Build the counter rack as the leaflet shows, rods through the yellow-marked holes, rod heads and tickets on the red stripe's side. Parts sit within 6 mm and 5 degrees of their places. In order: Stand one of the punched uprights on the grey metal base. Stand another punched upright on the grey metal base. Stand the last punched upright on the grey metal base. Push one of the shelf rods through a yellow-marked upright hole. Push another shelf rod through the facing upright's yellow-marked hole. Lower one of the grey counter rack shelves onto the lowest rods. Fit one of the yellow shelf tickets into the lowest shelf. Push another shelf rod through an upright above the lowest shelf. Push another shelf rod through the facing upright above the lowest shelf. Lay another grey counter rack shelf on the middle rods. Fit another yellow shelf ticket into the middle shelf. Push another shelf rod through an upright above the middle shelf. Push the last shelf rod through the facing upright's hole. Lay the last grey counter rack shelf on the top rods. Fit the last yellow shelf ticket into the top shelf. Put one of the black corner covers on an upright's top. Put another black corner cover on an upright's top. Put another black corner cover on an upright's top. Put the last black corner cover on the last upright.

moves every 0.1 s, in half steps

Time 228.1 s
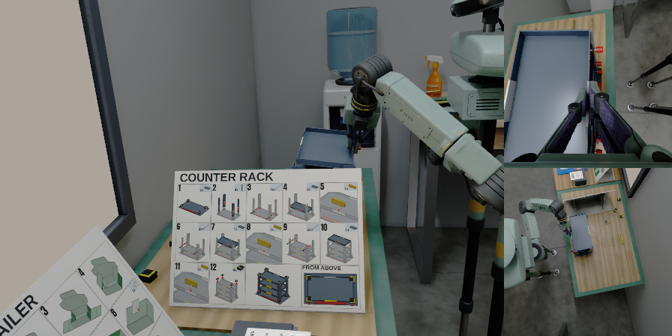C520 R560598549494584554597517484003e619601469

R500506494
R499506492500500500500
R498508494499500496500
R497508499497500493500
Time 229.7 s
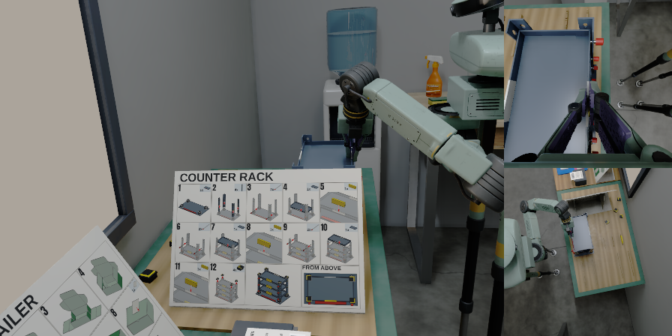C520 R558604549503586550599506484003e615600469

hold
R500498500
hold
hold
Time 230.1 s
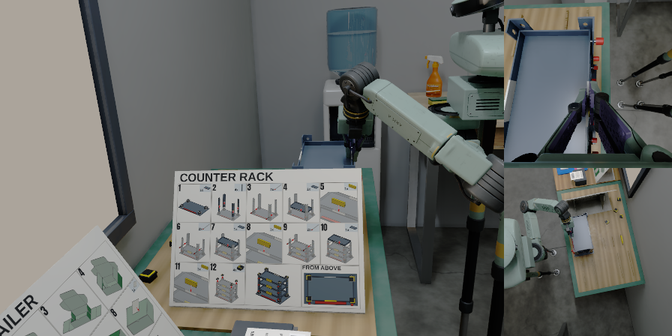C520 R558604549503586550599506484003e615600469

hold
hold
hold
R500500500500500500514
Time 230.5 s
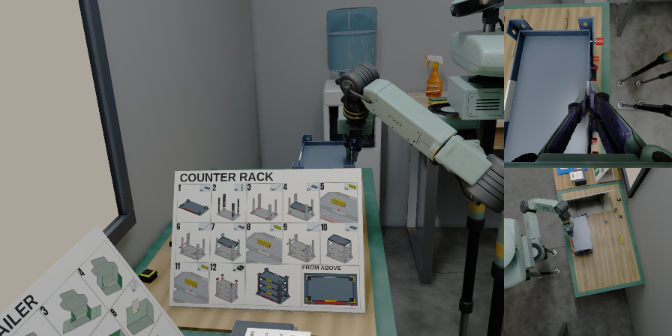C520 R558604549503586550599506484003e615600469

R500500500500500500506
hold
hold
R498492494
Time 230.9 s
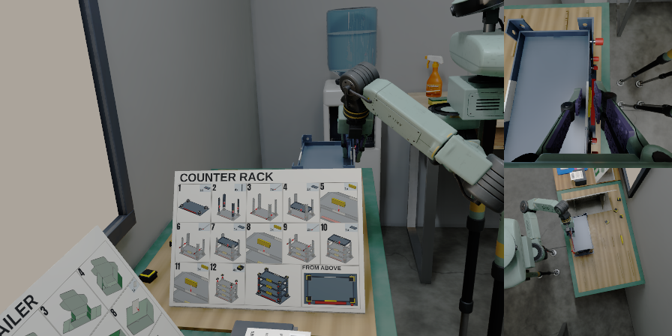C520 R558604549503586550599506484020e615600469

R498476486
R499466481
R499466481
R500472485
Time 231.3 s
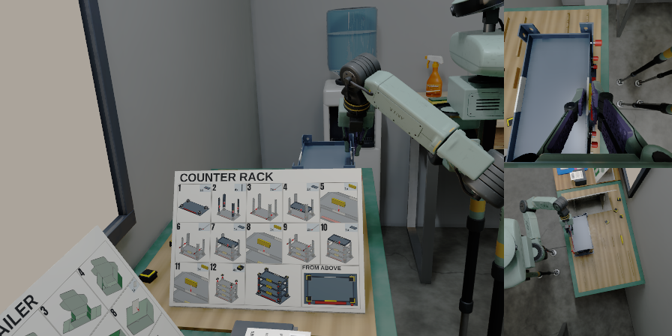C520 R558597545503586550599506484012e615597470

R500480489
R500488494498502501512
hold
R498500501500500500500
